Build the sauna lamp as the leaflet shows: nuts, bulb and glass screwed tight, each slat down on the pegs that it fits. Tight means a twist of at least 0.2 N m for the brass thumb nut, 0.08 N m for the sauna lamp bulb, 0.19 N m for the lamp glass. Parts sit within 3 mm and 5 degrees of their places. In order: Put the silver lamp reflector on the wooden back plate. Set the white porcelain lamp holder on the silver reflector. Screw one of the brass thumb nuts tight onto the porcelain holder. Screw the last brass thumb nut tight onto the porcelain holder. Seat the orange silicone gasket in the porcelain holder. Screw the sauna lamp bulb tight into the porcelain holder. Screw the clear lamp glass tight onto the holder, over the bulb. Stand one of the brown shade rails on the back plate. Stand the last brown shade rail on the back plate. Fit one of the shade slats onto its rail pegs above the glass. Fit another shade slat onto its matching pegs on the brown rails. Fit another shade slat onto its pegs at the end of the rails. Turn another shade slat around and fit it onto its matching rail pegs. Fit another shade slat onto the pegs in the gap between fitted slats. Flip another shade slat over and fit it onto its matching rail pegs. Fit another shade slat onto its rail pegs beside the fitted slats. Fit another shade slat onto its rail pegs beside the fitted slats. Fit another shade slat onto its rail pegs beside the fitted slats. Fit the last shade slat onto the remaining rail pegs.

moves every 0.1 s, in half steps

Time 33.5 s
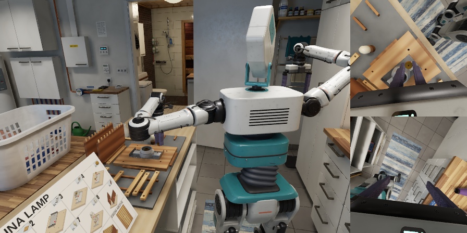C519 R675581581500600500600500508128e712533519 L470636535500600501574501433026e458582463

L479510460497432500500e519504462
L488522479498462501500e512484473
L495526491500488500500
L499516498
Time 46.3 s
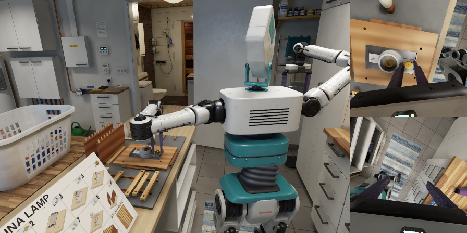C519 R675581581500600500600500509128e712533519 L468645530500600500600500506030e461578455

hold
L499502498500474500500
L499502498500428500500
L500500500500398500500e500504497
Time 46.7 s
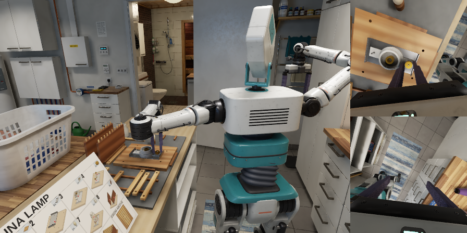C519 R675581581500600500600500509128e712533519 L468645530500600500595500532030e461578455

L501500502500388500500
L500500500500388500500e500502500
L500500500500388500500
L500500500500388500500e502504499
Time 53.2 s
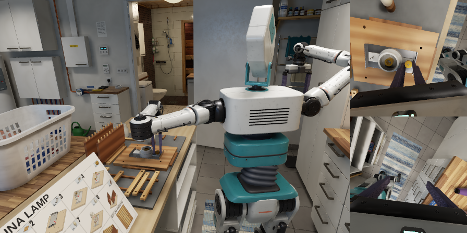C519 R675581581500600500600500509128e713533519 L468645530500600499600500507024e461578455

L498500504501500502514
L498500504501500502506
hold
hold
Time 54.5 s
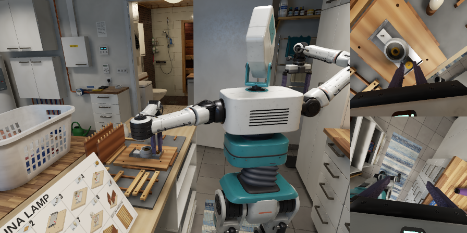C519 R675581581500600500600500508128e712533519 L468645530500600500565500576030e461578455

L502500499500388500500
L501502502500388500500e500506500
L500500500500388500500
L500500500500388500500
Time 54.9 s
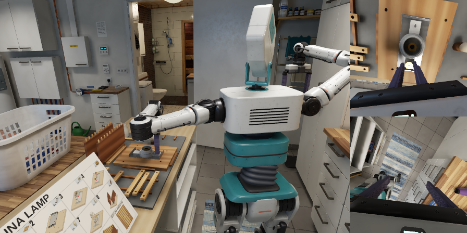C519 R675581581500600500600500509128e713532519 L468645530500600500484500599030e461579455

L500500500502388499500e502504496
L500500500503390500500
L500500500500390500500e500504500
L500500500500388500500
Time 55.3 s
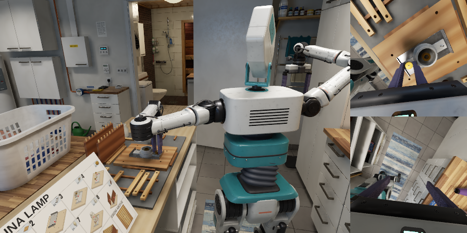C519 R675581581500600500600500508128e712533519 L468645530500600500415500552030e462579455

L500500500500388500500e500502500
L500500500500388500500
L500500500500388500500e500502500
L500500500500388500500
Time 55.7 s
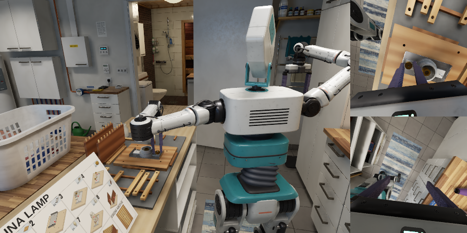C519 R675581581500600500600500509128e712533519 L468645530500600500405500469030e461579455

L500500500501388502500e501508502
L500500500501390502500
L500500500500390500500
L500500500500388500500e498500501
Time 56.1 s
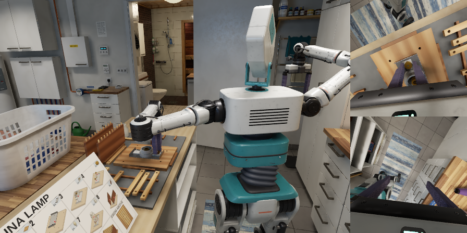C519 R675581581500600500600500509128e712533519 L468645530499600500462500408030e462579455

L500500500500388500500
L500500500500388500500e500506500
L500500500500388500500
L500500500500414500500
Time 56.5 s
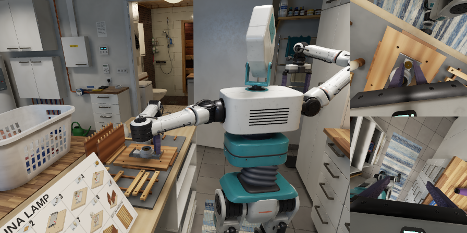C519 R675581581500600500600500509128e712533519 L468645530500600500543500410030e461580455

L500500500500460500500
hold
hold
L500500500500502500485
hold
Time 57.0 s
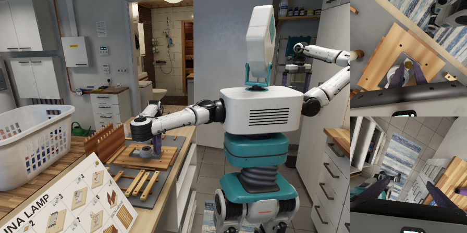C519 R675581581500600500600500509128e712533519 L468645530500600500552500414030e461580455

hold
hold
hold
hold
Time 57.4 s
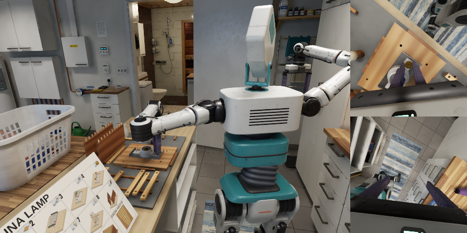C519 R675581581500600500600500509128e712533519 L468645530499600500551500414026e461580455

L502500499500508500500
L502500499500548500500e501508502
L502500499500590500500
L502500499500608500500
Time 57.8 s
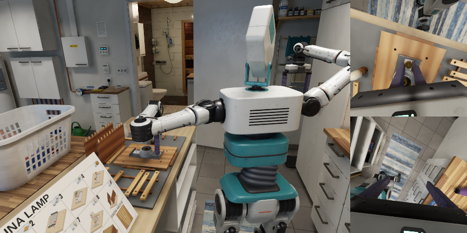C519 R675581581500600500600500509128e712533519 L468645530499600500507500400026e462580455

L502500499500612500500e501502502
L502500499500612500500
L500500497498612501500
L500500497498612501500e500498500
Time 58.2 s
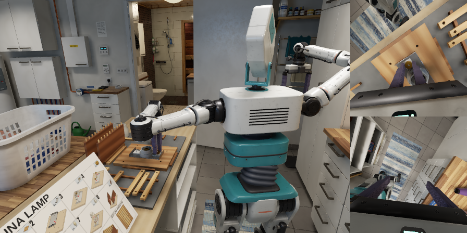C519 R675581581500600500600500509128e713533519 L468645531499600501429500430026e462579455

L500500497497612500500
L500500497497612500500e498502501
L500500497498612501500
L500500497498612501500e499496498
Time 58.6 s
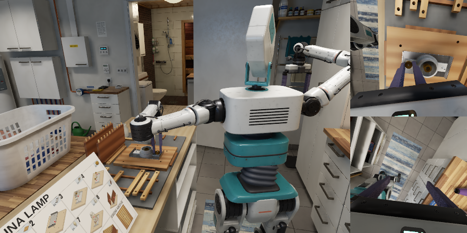C519 R675581581500600500600500509128e713533519 L468645531500600501400500509026e462579455

L499500496498612501500
L499500496498610501500e500500497
L498500497498610501500
L498500497498612501500e499498498
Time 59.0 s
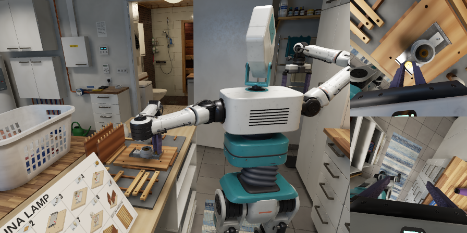C519 R675581581500600500600500509128e712533519 L468645530501600500442500582026e461579455

L498500497498612501500
L498500497498612501500e500504500
L498500497500612500500
L498500497500610500500
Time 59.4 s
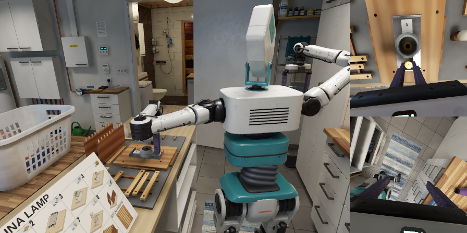C519 R675581581500600500600500509128e713533519 L468645530501600500525500597026e461579455

L499500498501610502500e501502502
L497500500501612502500
L497500500500612500500
L497500500500612500500e500500497
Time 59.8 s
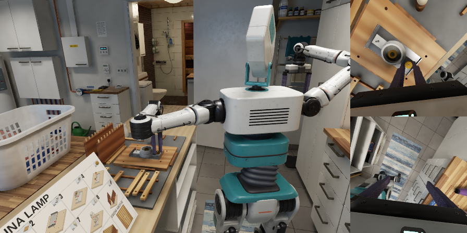C519 R675581581500600500600500509128e712533519 L468645530500600500590500544026e461578455

L497500500500604500500
L497500500500564500500
hold
hold
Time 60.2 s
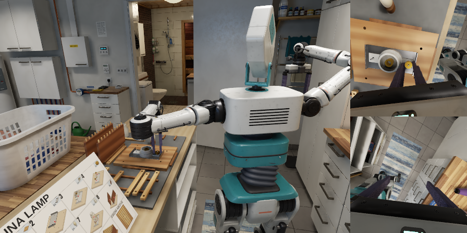C519 R675581581500600500600500509128e712533519 L468645530500600500600500507026e461578455

L500500500500500500500
L500500500500500500514
L500500500500500500505
hold
hold
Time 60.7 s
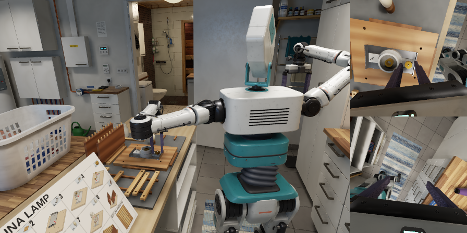C519 R675581581500600500600500509128e712533519 L468645530500600500600500506040e461578455

hold
hold
L500500500500492500500
L500500500500452500500e500504500
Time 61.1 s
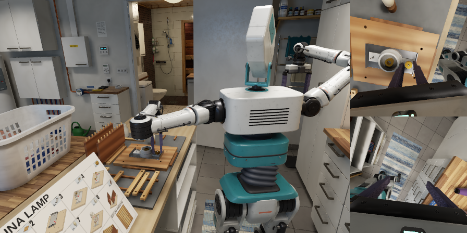C519 R675581581500600500600500509128e712533519 L468645530500600500599500514031e461578455

L500500500500410500500
L500498500500392500500e502504499
L500500500500390500500
L500500500500390500500e500502500
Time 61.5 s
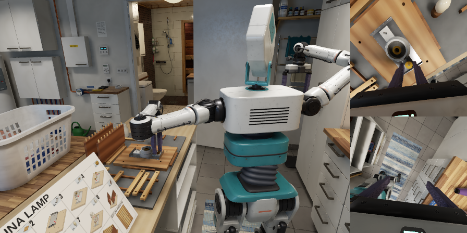C519 R675581581500600500600500509128e713532519 L468645530500600500557500582031e461578455

L500500500500390500500
L500500500500388500500e500502500
L500500500500388500500
L500500500500390500500e501508502
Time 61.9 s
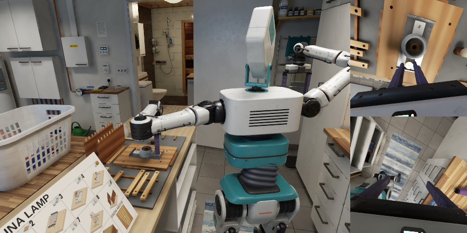C519 R675581581500600500600500509128e712533519 L468645530500600500475500597031e461578455

L501500502501390502500
L500500500501390502500
L500500500500390500500e500506500
L500500500502388499500
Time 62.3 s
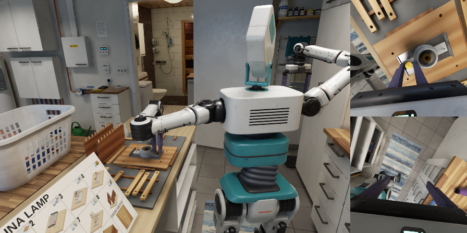C519 R675581581500600500600500509128e713533519 L468645530500600500411500545031e461579455

L498500501500388500500
L500500500500390500500e500504500
L500500500500390500500
L500500500500390500500
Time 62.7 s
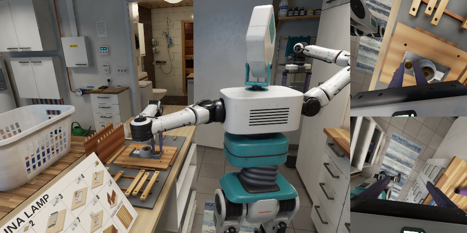C519 R675581581500600500600500509128e712533519 L468645530500600500408500462031e462580455

L500500500501390502500e501502502
L500500500501390502500
L500500500500388500500e499502498
L502500499500388500500
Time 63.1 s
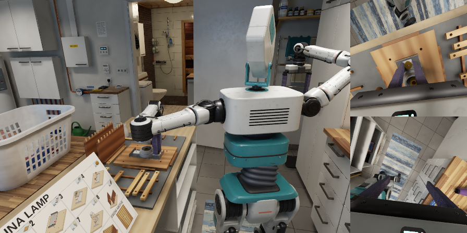C519 R675582581500600500600500508128e712533519 L468645530499600500469500405031e462580455

L500498500500390500500e500506500
L500500500500390500500
L500502500500398500500e500504503
L500500500500436500500
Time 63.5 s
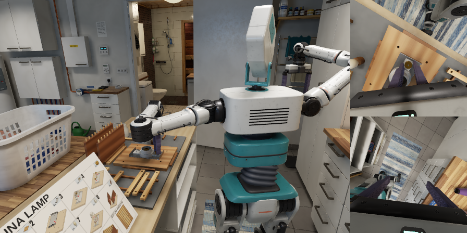C519 R675581581500600500600500509128e712533519 L468645530499600500544500410031e461580455

hold
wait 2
L500500500500500500484
hold
hold
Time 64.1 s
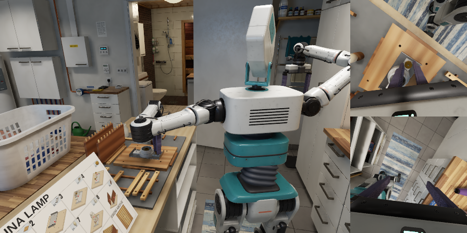C519 R675581581500600500600500509128e713533519 L468645530499600500548500412031e462581455

hold
hold
hold
L500500500500526500500
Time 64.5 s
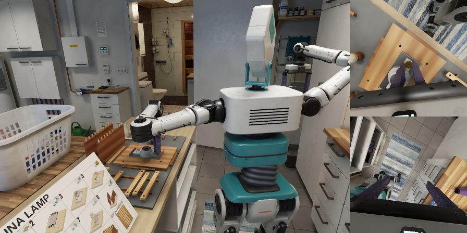C519 R675581581500600500600500509128e713533519 L468645530499600500546500411024e462581455

L500500500500570500500
L502500499500600500500e501502502
L502500499500608500500
L502500499500608500500
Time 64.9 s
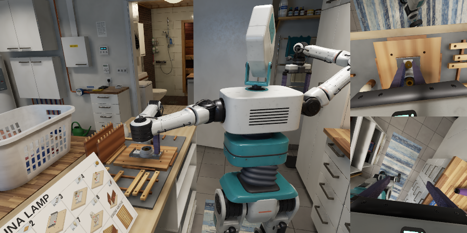C519 R675581581500600500600500509128e713533519 L468645530499600500473500404024e462580455

L502500499500610500500e501502502
L502500499500610500500
L500500497499608498500
L500500497497608500500e498500501
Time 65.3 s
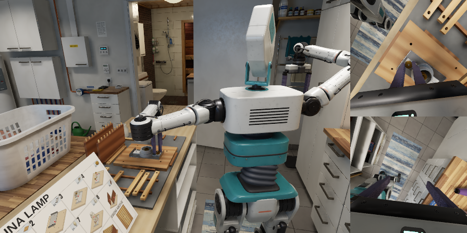C519 R675581581500600500600500509128e713533519 L468645531500600501410500456024e462579455

L500500497498610501500
L500500497500610500500e500498500
L500500497498608501500
L499500496498608501500e501502502
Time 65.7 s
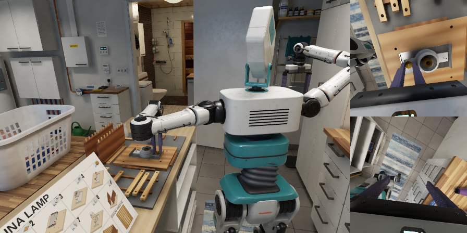C519 R675581581500600500600500508128e712533519 L468645531500600501408500538024e461579455

L498500497498610501500
L498500497498610501500e499496498
L498500497498608501500
L498500497498608501500e500502500
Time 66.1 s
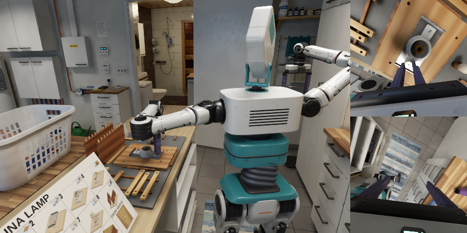C519 R675581581500600500600500508128e712533519 L468645530500600500467500595024e462579455

L498500497498610501500
L496500498498610501500e498496501
L497500500498610501500
L497500500500610500500e500500500
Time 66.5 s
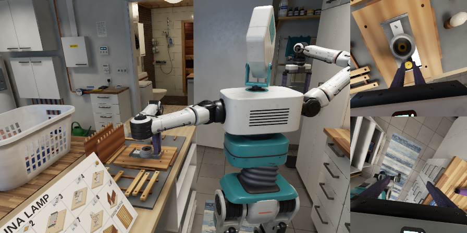C519 R675581581500600500600500509128e712533519 L468645530500600500549500587024e461578455

L497500500500610500500
L497500500500586500500e500500500
L499500498498542501500
hold
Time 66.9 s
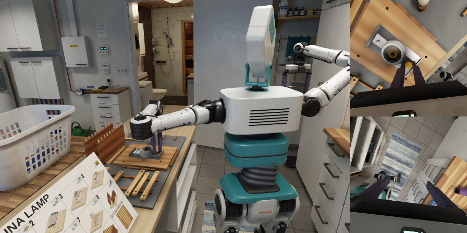C519 R675581581500600500600500509128e712533519 L468645530500600500584500555024e461578455

hold
hold
L499500498501524502500
L499500498500544500500
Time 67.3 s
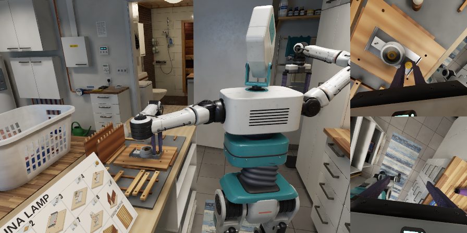C519 R675581581500600500600500509128e712533519 L468645530500600500589500545025e461578455

L499500498500534500500
hold
hold
hold
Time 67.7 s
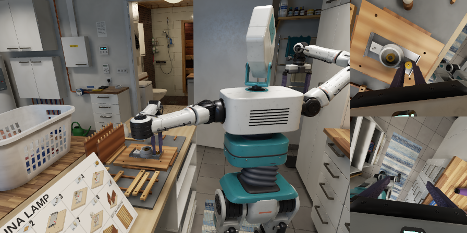C519 R675581581500600500600500509128e712533519 L468645530500600500593500536025e462578455

L498500501498502501514
L498500501498502501505
hold
hold
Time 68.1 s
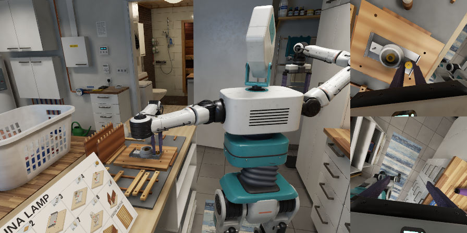C519 R675581581500600500600500509128e712533519 L468645530500600499594500535030e461577456

hold
hold
L502500499
hold
hold
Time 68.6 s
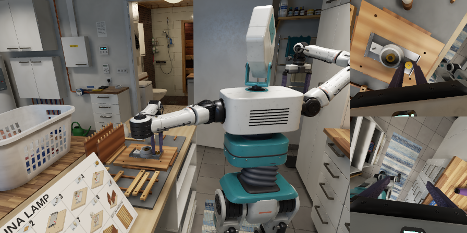C519 R675581581500600500600500509128e712533519 L468645530500600499594501535030e461577456

hold
L500490500e500506497
L500480500e500508497
L500468500e500506503
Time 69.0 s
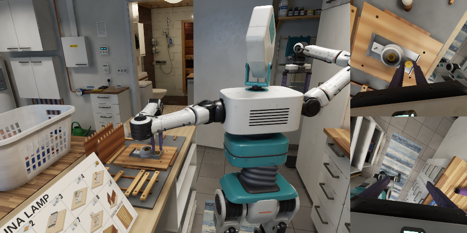C519 R675581581500600500600500509128e712533519 L468642530500600500594500535030e461578456

L500458500
L500464500
L500478500
L500488500
